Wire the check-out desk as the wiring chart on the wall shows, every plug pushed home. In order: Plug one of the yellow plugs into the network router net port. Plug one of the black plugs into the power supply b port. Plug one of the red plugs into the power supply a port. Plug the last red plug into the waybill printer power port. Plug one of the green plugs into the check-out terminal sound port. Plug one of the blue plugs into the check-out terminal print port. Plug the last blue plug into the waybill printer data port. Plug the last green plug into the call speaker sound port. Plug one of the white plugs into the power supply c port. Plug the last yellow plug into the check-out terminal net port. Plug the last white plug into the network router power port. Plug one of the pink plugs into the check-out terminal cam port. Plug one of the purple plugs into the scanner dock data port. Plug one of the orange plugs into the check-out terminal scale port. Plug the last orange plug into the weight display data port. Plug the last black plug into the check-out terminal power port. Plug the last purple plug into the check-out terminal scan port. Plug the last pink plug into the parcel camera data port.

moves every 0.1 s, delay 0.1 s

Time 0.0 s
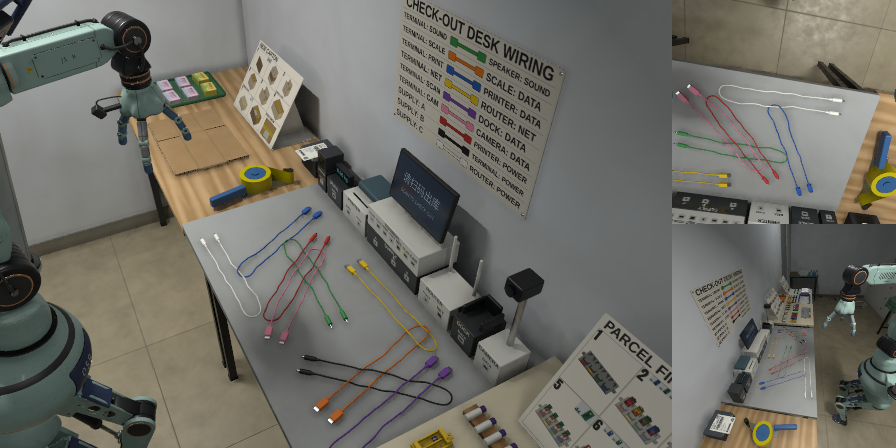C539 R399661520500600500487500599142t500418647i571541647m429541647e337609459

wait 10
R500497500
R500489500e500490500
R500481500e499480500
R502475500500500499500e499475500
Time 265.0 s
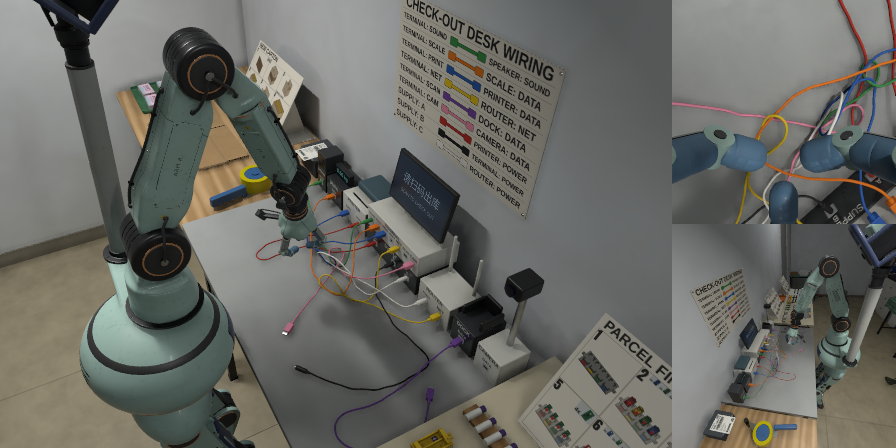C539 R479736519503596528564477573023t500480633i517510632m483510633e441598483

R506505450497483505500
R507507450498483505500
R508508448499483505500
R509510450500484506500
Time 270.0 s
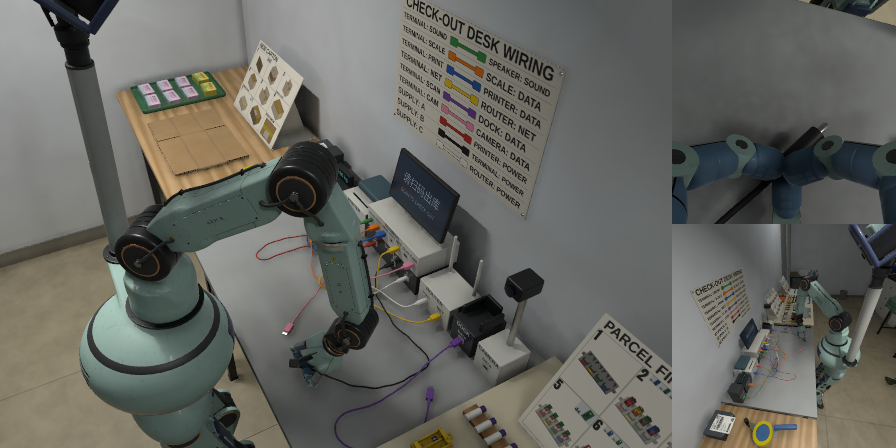C539 R483772454455587522499475597002t500492633i507504629m492507633e486634450

R500490500
R500495500
hold
hold
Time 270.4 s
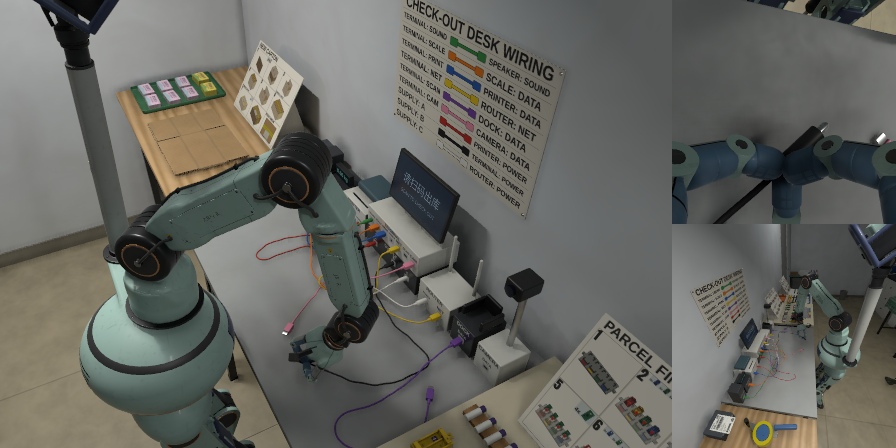C539 R483767454455587522499475597002t500492633i507504629m492507633e484630450

R500492500498503499500
R500483502496505498500
R502478508493507496500
R505476515491509494500
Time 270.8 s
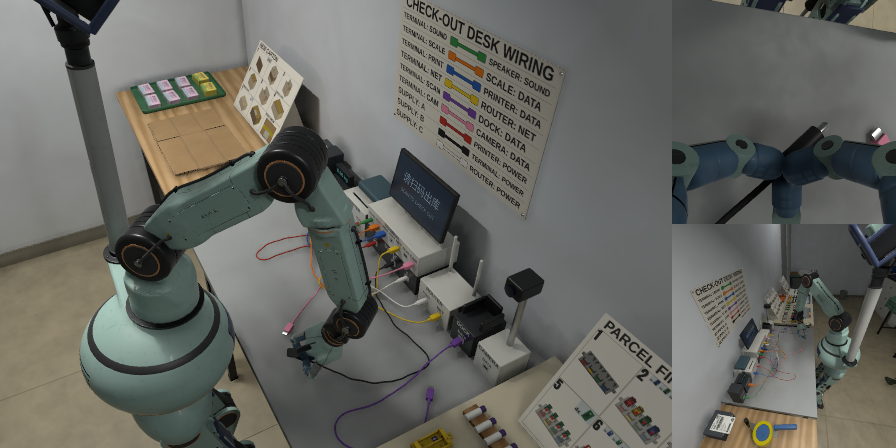C539 R483764454457588521503478598002t500492633i507504629m492507633e481627451

R507477521490511493500
R508480524490513493500
R508483524491514493500
R508486524492514492500
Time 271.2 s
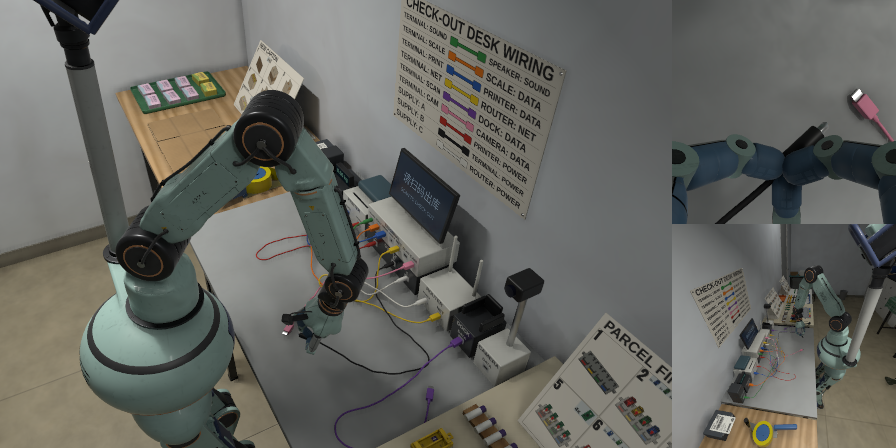C539 R486754462469594513517492598002t500492633i507504629m492507633e472615461

R508489523493515492500
R508491523495516492500
R508493523496516492500
R508494523497516493500
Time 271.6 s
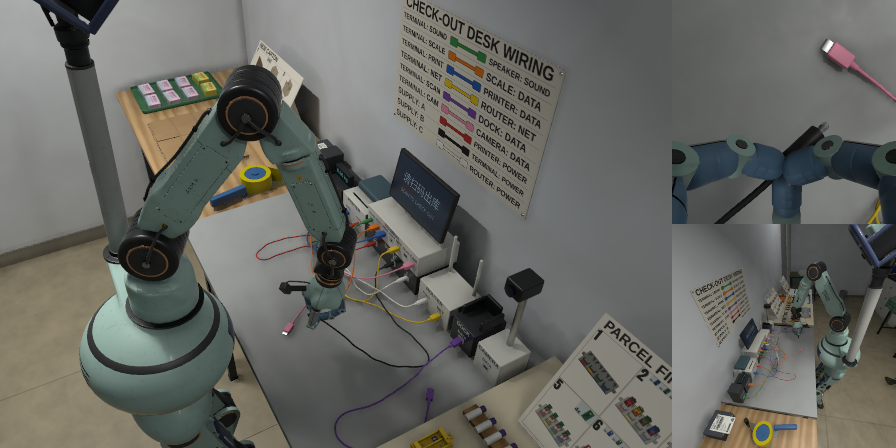C539 R490749473484598508539499592002t500492633i507504629m492507633e463608469

R508496522498516493500
R508497522498517493500
R507497521499517493500
R507498521501517493500
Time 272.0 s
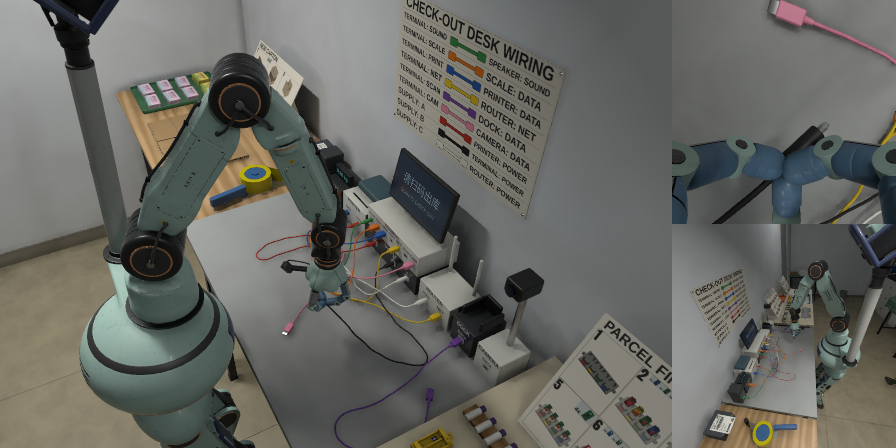C539 R494747483496600506561498579002t500492633i507504629m492507633e459606475

R507499520502517494500
R508499520502518494500
R508499520502518494500
R507500520503517495500
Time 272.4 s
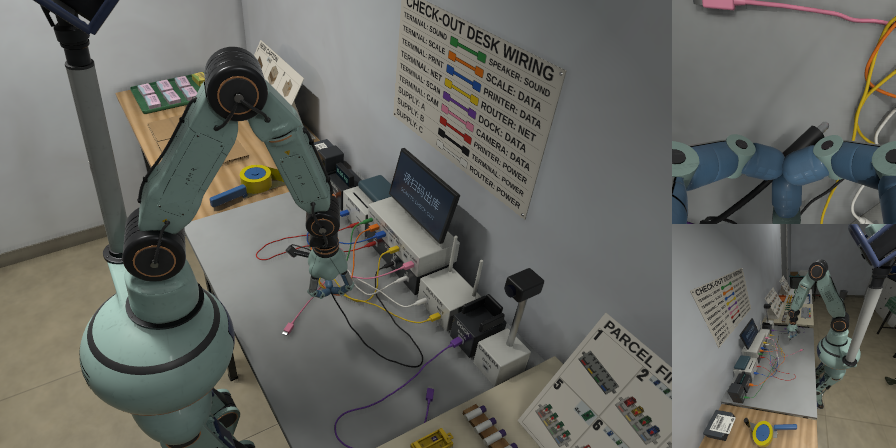C539 R498746492507600507579490560002t500492633i507504629m492507633e457605479

R507500520504517495500
R507500520505517495500
R507499520506518495500
R507499520506517495500
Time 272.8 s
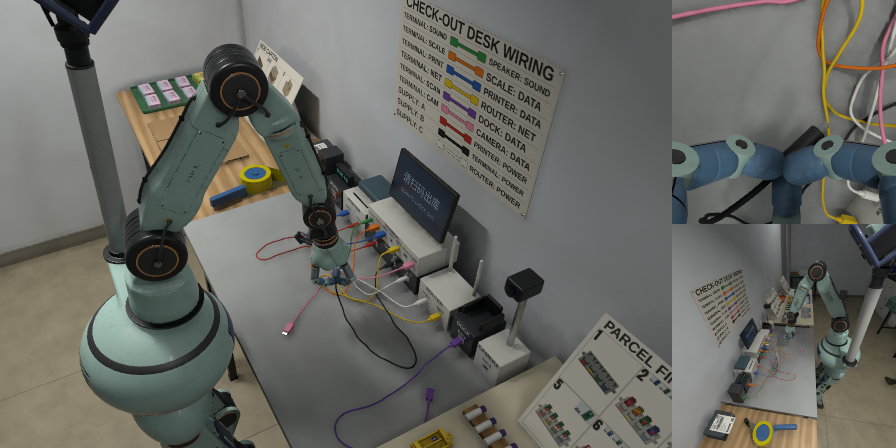C539 R501746501517598509591481537002t500492633i507504629m492507633e456605484

R507499520506516495500
R508499521506517495500
R508498522507517496500t500506496i498499499m507494494
R508497523508516496500i498499500
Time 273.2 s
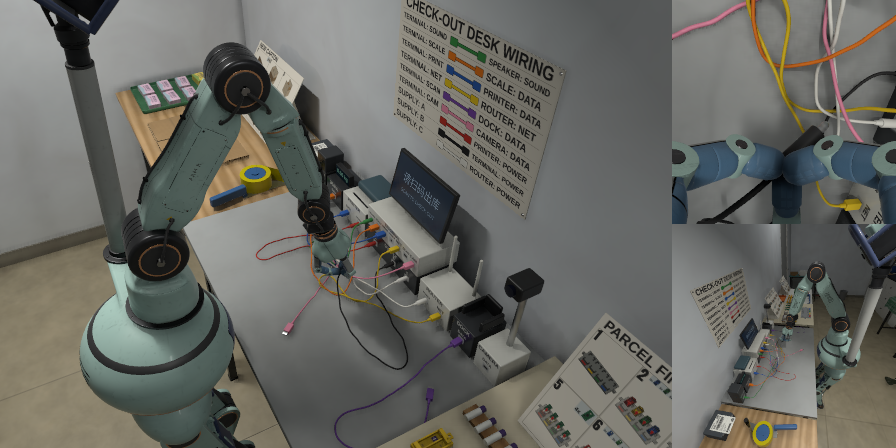C539 R505746509527596512596472510002t500492633i507504629m492507633e456606488

R508497523509515496500
R508497523510515496500
R509497523511515497500
R509498524511515497500
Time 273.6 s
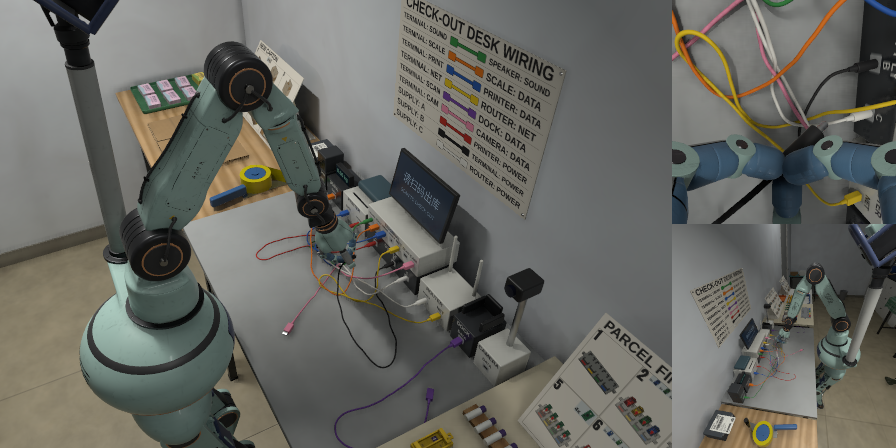C539 R509745519536592516593467482001t500492633i507504629m492507633e456608492

R511500525511515497500
R513502525511515498500
R515506522510514498500
R515511517508512499500i498498499m508493494
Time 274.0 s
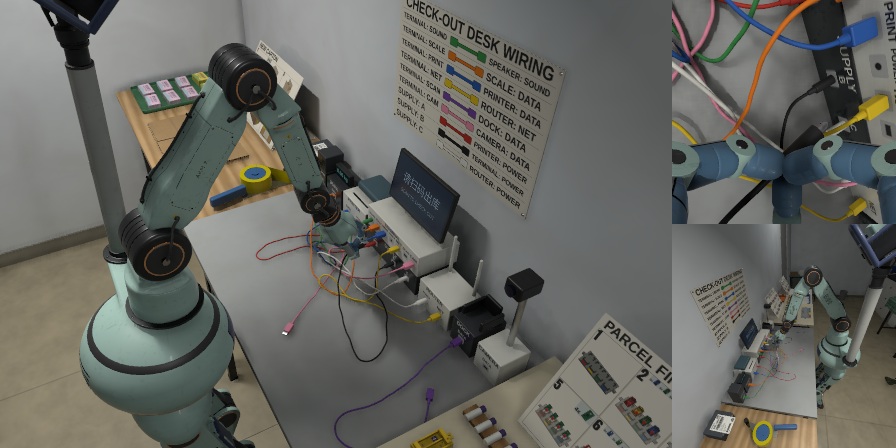C539 R514745530543588522585469456001t500492633i507504629m492507633e458610497

R516515514506509500500
R517514511504506499500i498499499m507494494
R517510508
R514505507501501500500t500506496
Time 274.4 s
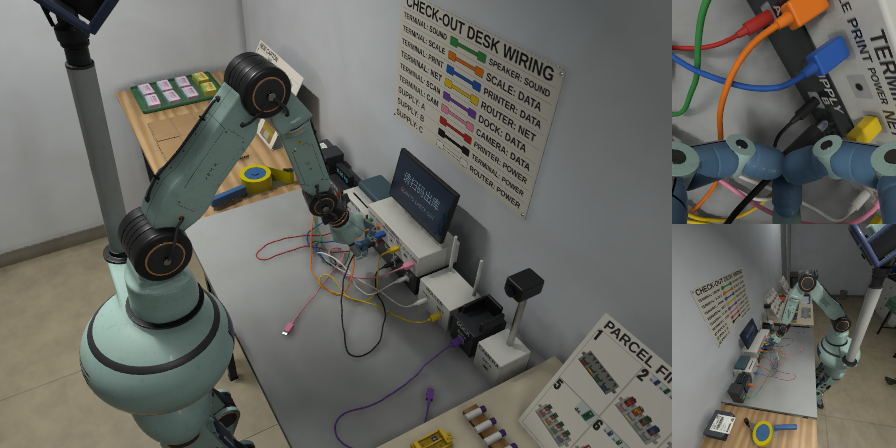C539 R521751536547585523577473442001t500492633i507504629m492507634e463617502

R507502504
hold
R500500500
hold
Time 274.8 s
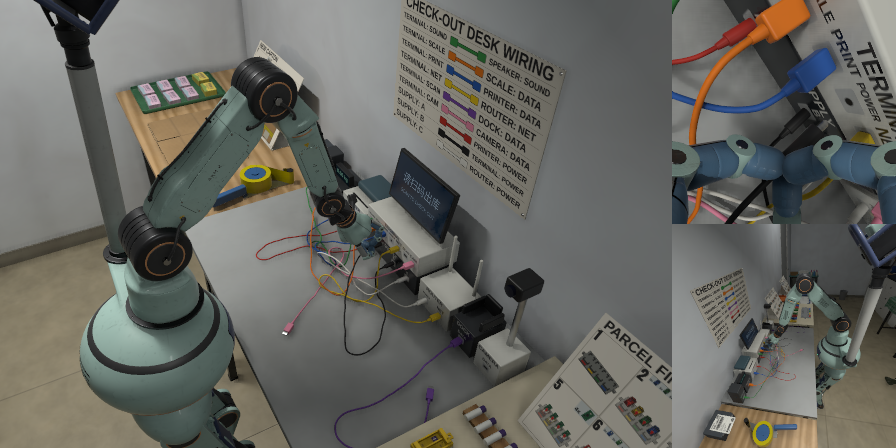C539 R525752538547585523576474441001t500492633i507504629m492507634e466619503

hold
R502500501
R504499503500501500500
R505499503499502500500
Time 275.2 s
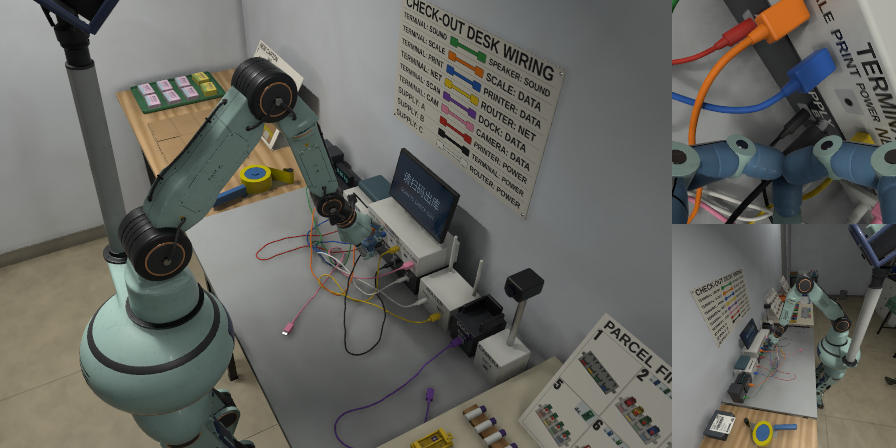C539 R525752538547585524576474441001t500492633i507504629m492507634e466620503

R505500503
R505500503499501501500
R505499503499502501500
R504499503
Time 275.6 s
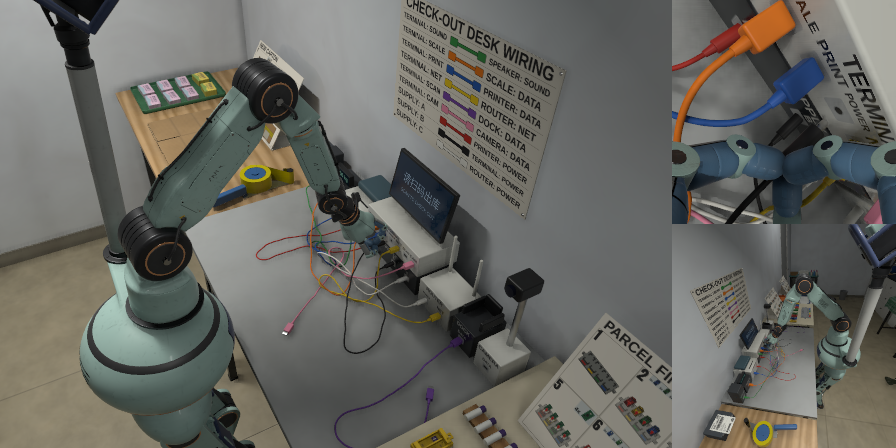C539 R528752540547585521575473440001t500492633i507504629m492507634e466620504

R504500503
R505500502
R505500502
R504500502
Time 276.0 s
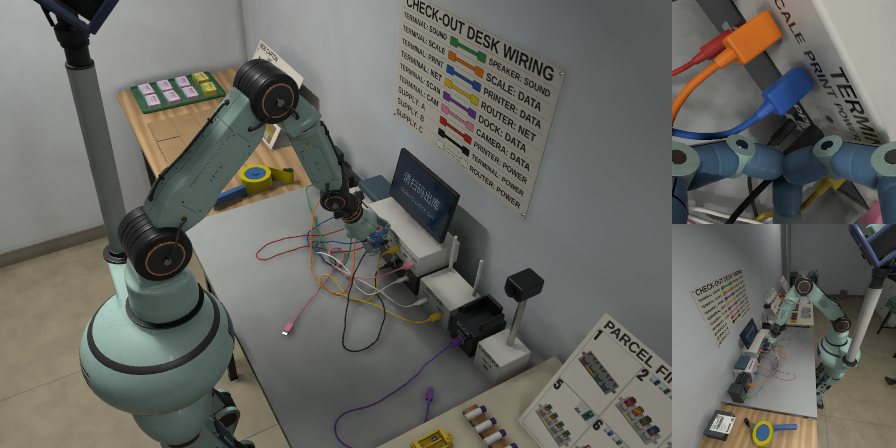C539 R530752541547586520574473439001t500492633i507504629m492507634e466621505

R504500502
R505499503501500499500
R506499503t500507496i497498499m508493494
R507500503t500507495i497498498m509493493
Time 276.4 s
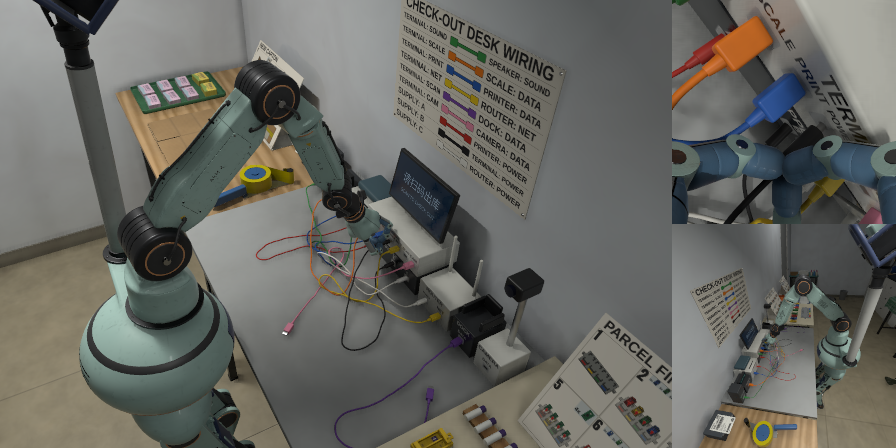C539 R531752542548585521574473439001t500492633i507504629m492507633e467622505

R508500503500500499500t500508494i496497497m510492491
R508500504
R509500504
R508500504m511493492
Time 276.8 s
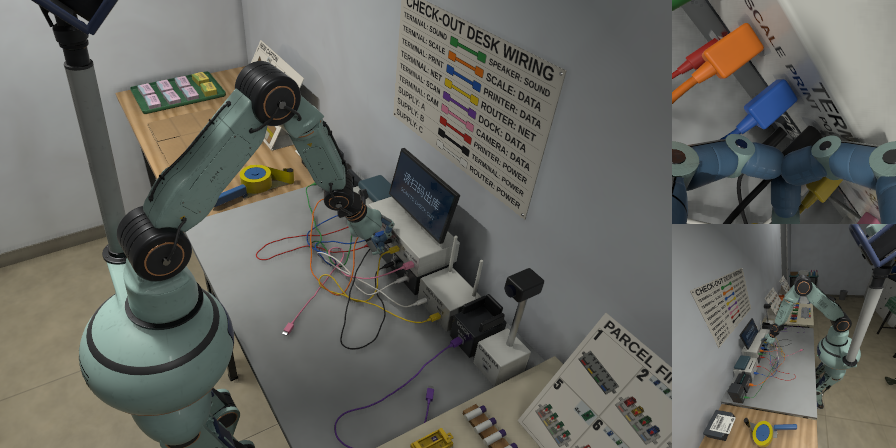C539 R532752542548585521574473439001t500491633i506504629m492506633e467622505

hold
hold
R503500501m511493492
R500500500t500506496i499499499m508495494
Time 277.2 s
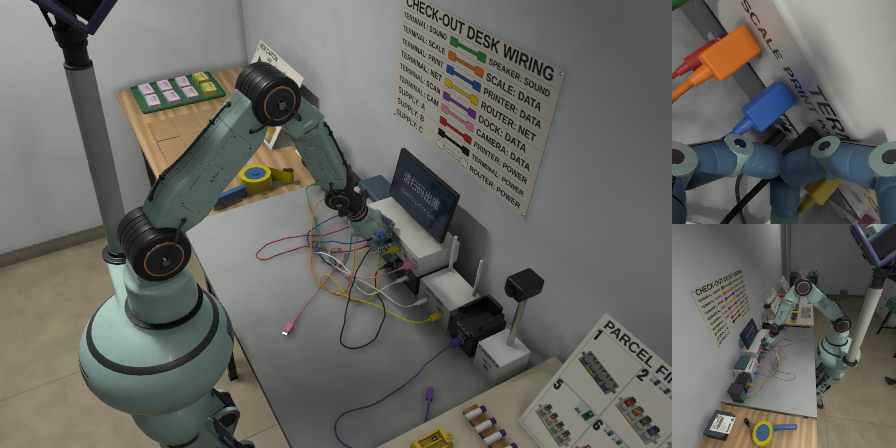C539 R533752542548585521574473439001t500491633i506503629m491506633e468623505

R498501499t500500498i503502502m501499497
R497501498t500495499i506504503m496501499
R495500497t500494499i506504503m495501499
R492497496t500493501i506504503m495501500
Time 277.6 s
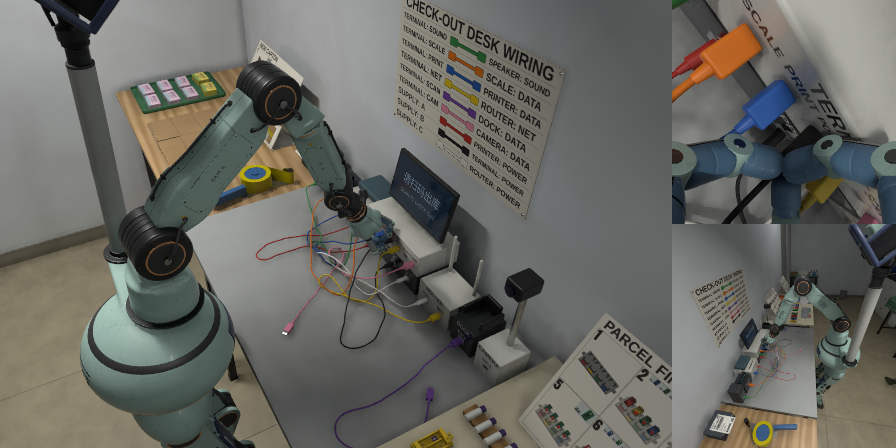C539 R532752542548585521574473439004t500490632i508505630m491506632e467622505

R490488493500499499500t500495501i503502501m498501500
R490480487499498498500t500498500
R496482473498497496500t500501500
R503489461497495495500t500496500i505503500m495503500
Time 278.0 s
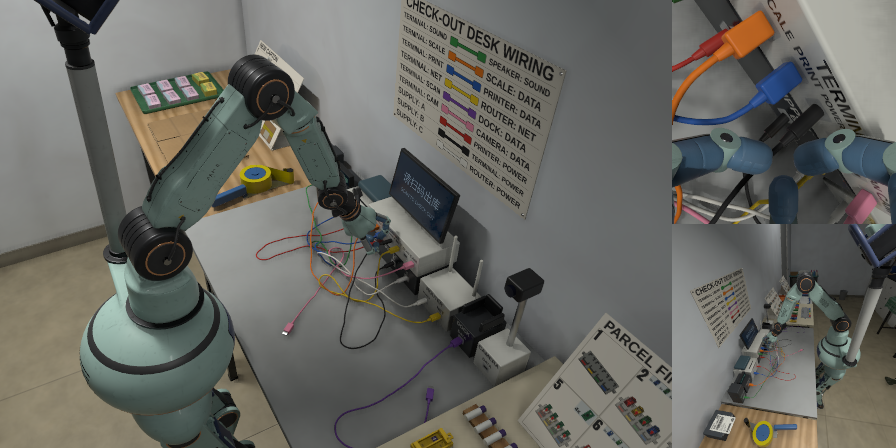C539 R528747539549584521575471440015t500483632i513508633m487507632e463617502

R508495456496494495500
R510498457496494496500i504502500
R510500460498493496500
R509500463499493496500
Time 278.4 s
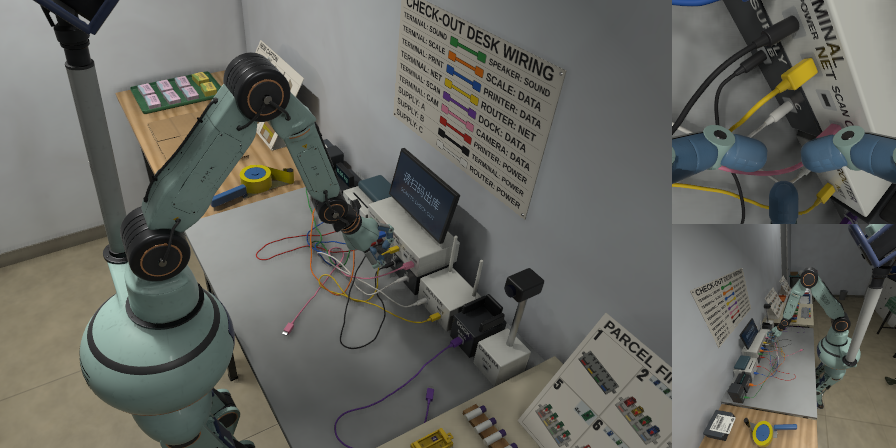C539 R531744521554582522577463448024t500480633i517510632m483510632e464613492

R508500464500493497500
R509500466501493498500
R509500467501492498500
R508500468502492498500
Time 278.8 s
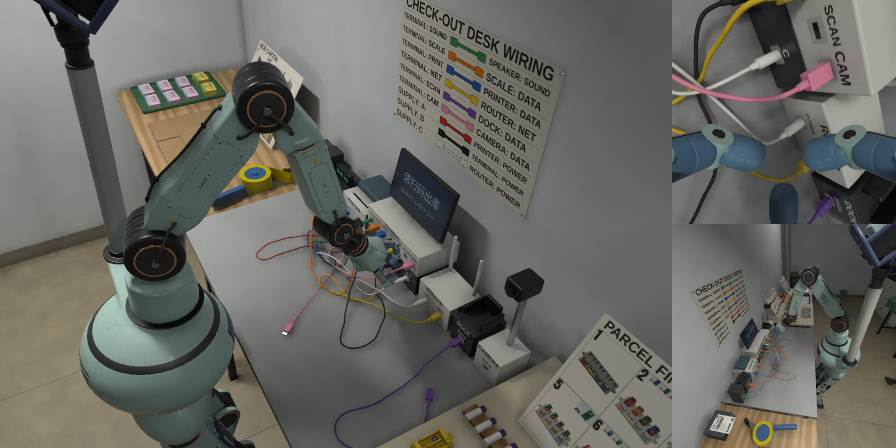C539 R535744505555579528581460457025t500479632i518510633m482510632e468613481

R508500468502492499500
R508501469502491500500
R509501469502490501500
R509501468502490501500
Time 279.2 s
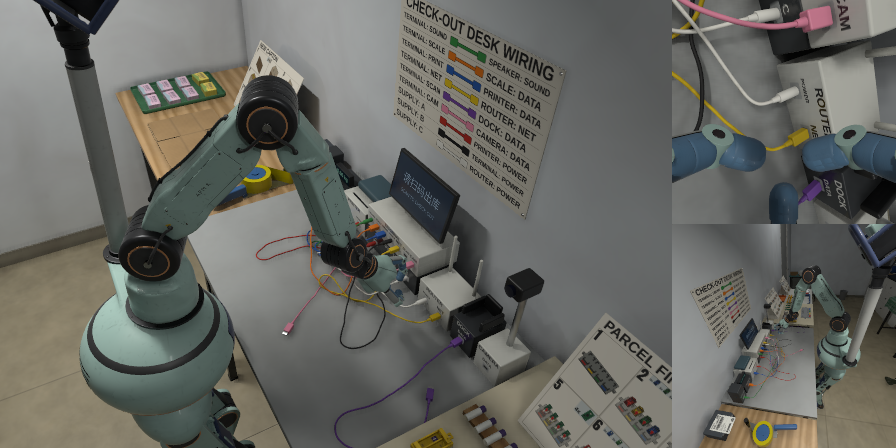C539 R538744491552577537585459466025t500479632i518510633m482510632e472615469

R508501468501489501500
R508502469499488501500
R509503468498487502500
R509504468496486503500
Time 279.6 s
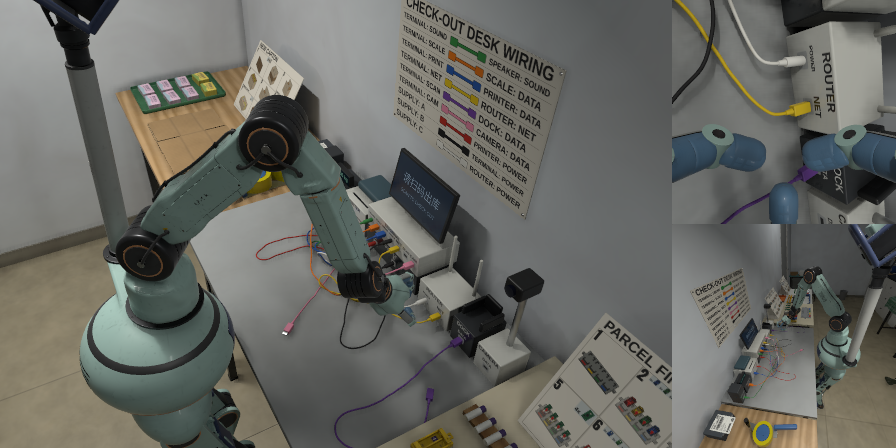C539 R541744477544577546590461480025t500479632i518510633m482510632e475618458

R509506468494485504500
R509507468493485504500
R509509469491486504500
R509510470489486505500
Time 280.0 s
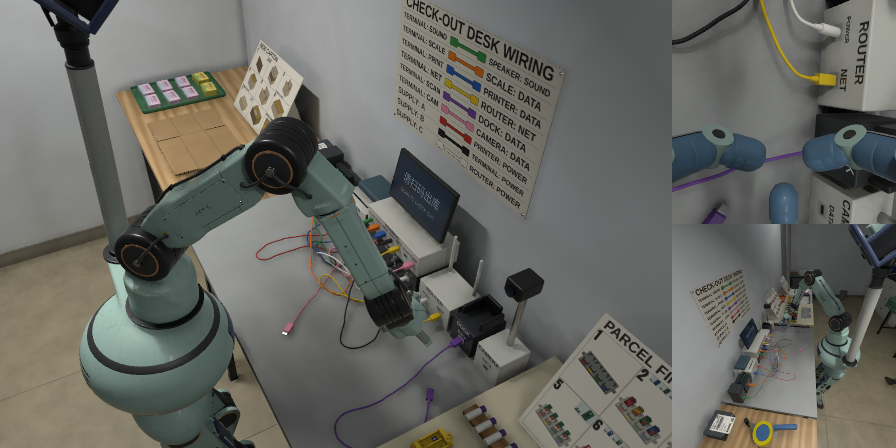C539 R545747463529583548594465503025t500479632i518510633m482510632e479624449

R509512470488487506500
R509514471488488506500
R509515473488489505500
R509514475489491504500
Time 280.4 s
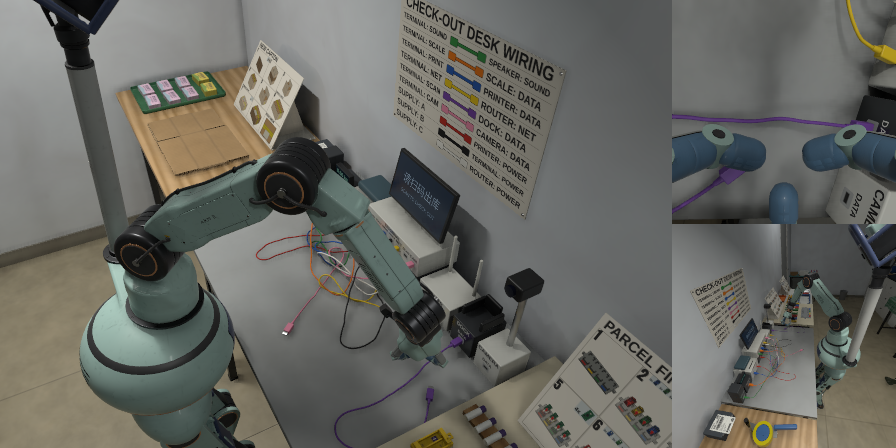C539 R548752449512592538593476527025t500479632i518510633m482510632e484632446

R509514478490493504500
R509514481491495503500
R508512485
R506509489498499500500
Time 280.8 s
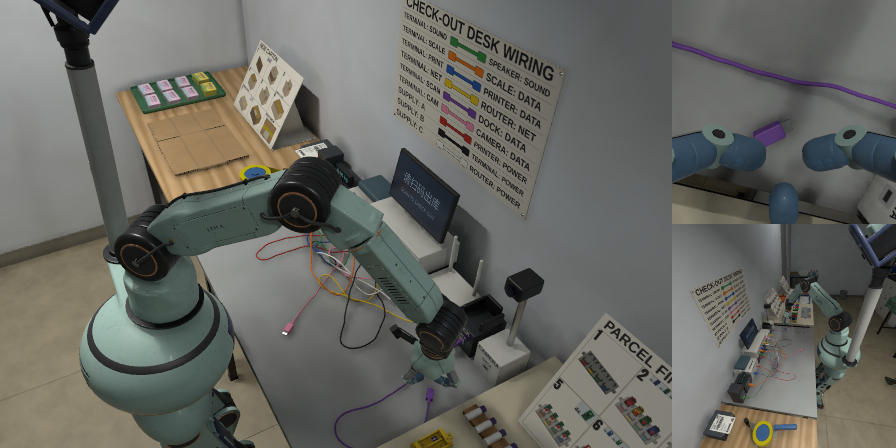C539 R552759438503597525590487541025t500479632i518510633m482510632e488640444

R503505494
R501502498499500500500
hold
hold
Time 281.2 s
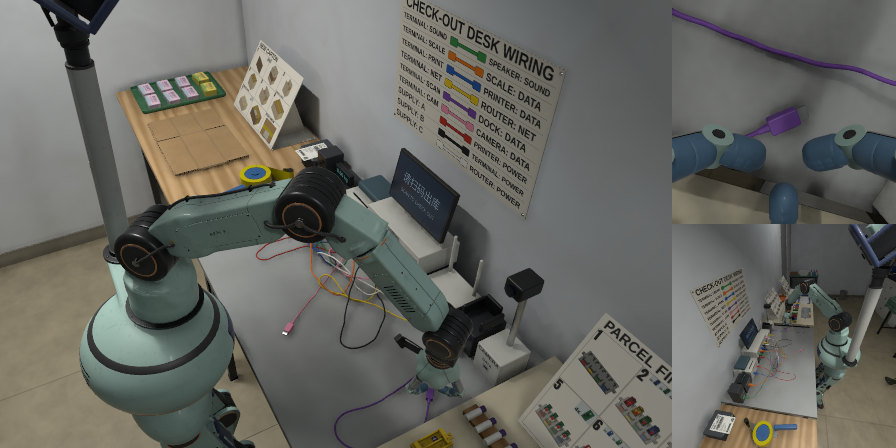C539 R553761435503597523590488542025t500479632i518510633m482510632e490643443

R501505507499496500500
R502511513498492500500
R502517515497492501500
R501521512497494501500
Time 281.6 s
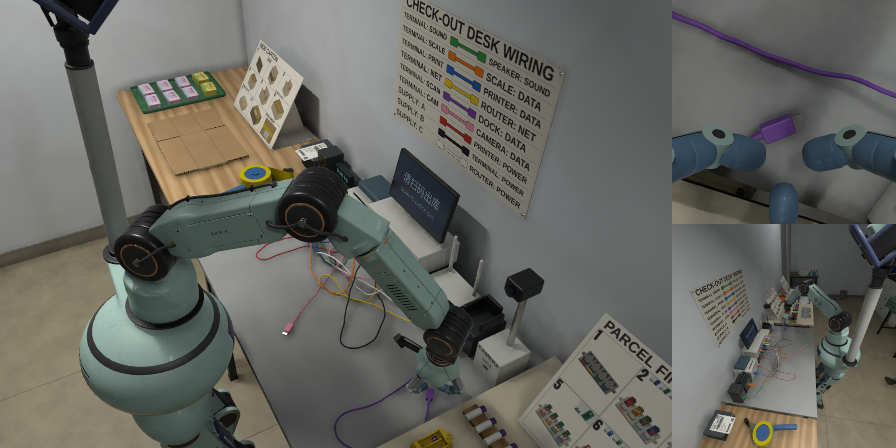C539 R554764438501598521587489547025t500479632i518510633m482510632e491644445

R500523508
R500521503
R500517501
R500511500
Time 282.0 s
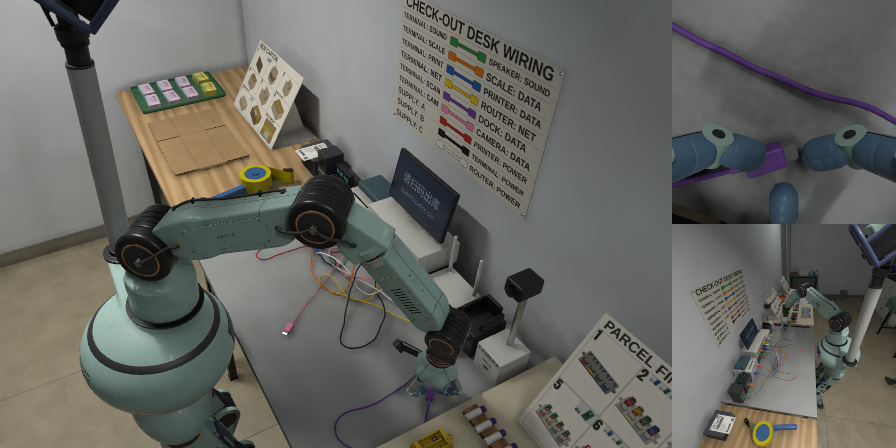C539 R554773442499598519585491552025t500479632i518510633m482510632e495651447

R500506500
hold
hold
Rt500504500i496498500m504498500
Rt500503499i497498499m503499499
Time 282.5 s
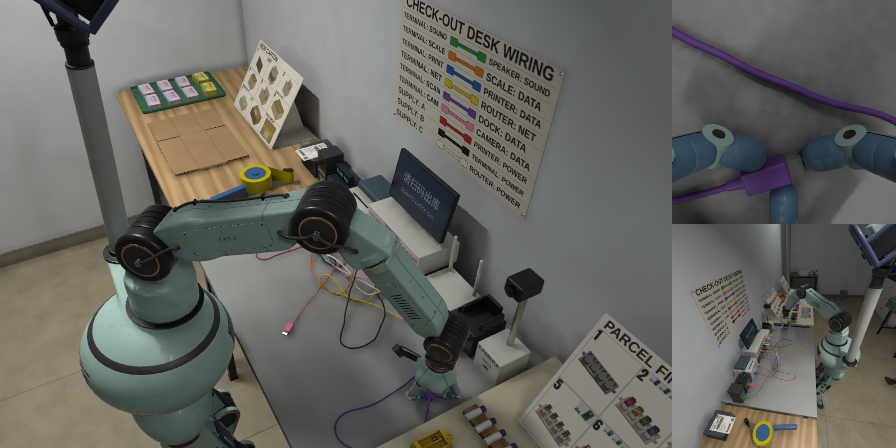C539 R554776442499598519585491552025t500479632i518510633m482510632e495653447

Rt500503500i497498500m503498500
Rt500501499i498499499m502499499
Rt500502499i498499498m503498498
hold
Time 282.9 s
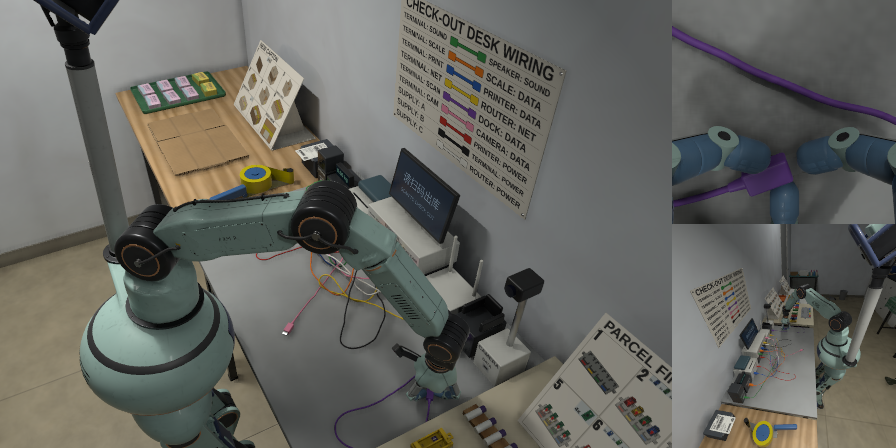C539 R554776442499598519585491552019t500482632i515509632m485509632e495653447

Rt500502499i498499499
R501500504
R502500509501501500500m502497499
R503500512503504500500t500502499
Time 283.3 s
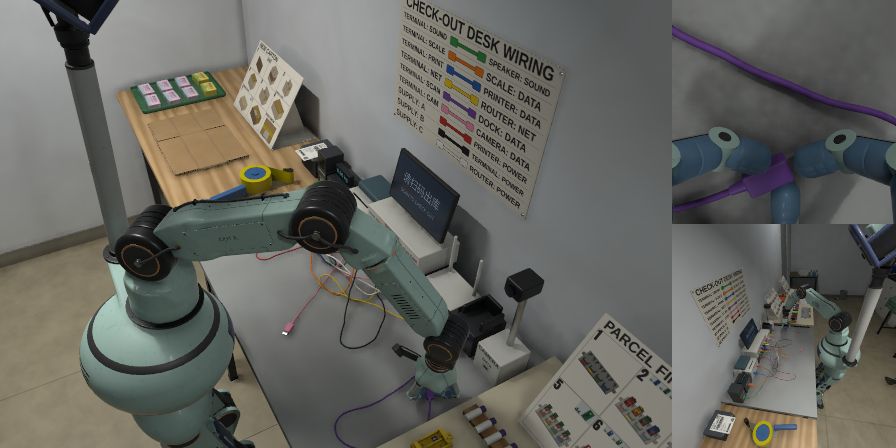C539 R554776442499598519585491552017t500483632i513508630m486509632e495653447

R503500513504508499500
R502500513504509499500t500503499
R502499513505509500500
R503499512505508500500
